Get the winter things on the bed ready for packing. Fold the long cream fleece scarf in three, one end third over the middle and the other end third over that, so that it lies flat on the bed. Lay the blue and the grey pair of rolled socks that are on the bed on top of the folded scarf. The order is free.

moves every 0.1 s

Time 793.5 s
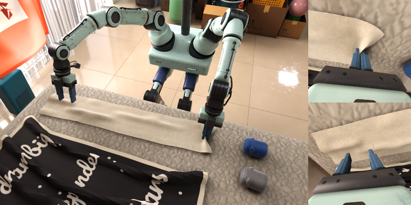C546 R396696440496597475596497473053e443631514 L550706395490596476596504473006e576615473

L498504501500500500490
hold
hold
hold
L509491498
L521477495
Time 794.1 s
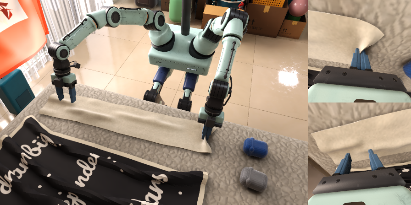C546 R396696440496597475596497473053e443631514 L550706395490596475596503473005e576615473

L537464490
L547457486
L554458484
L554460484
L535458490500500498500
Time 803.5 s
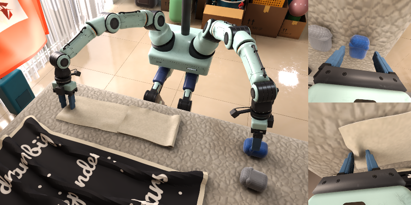C546 R395707439497596473596496474036e441637513 L595692383516598486533508594085e581629465

R503504500501500501490
R504504499501500500490
R503504500501500500490
R504504499501500500490
R503504500500500501493
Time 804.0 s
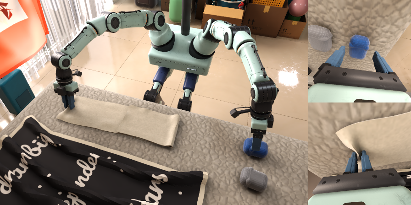C546 R396707438497597474596496473016e442636512 L595692383516598486533508594085e581629465

R504504499
R503505500500500501495
R505505499501500500495
R505505499
hold
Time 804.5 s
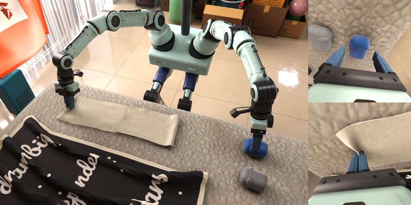C546 R397706438496596474596497473006e443634512 L595692383516598486533508594085e581629465

hold
R503505500500500500490
hold
hold
hold
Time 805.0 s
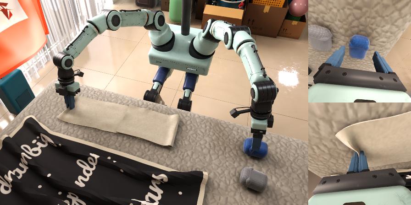C546 R397706438495596474596498473005e443634513 L595692383516598486533508594085e581629465

R503505500501500499500
hold
hold
hold
R505488499
R509470498501500501500
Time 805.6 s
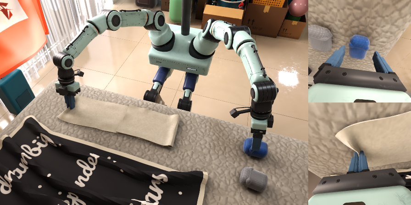C546 R398706438496597474596497473004e443634512 L595692383516598486533508594085e581629465

R516451495500500503500
R523440493500500504500
R533441490500500504500
R541445488500500504500
R548451487501500504500
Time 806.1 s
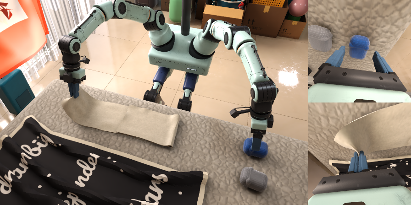C546 R410682434491596474596502473004e450620514 L595692383516598486533508594085e581629465

R553455485501500504500
R557461484501500504500
R559467483500500504500
R562474483500500503500
R564480482500500503500
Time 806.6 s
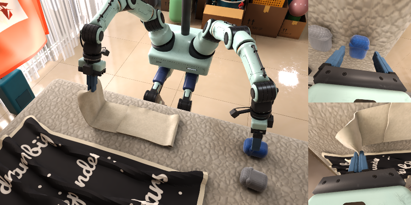C546 R434668427486596474596507473004e462611514 L595692383516598486533508594085e581629465

R566487481500500504500
R568494481500500504500
R568500481500500504500
R568505481500500504500
R567510481500499505500
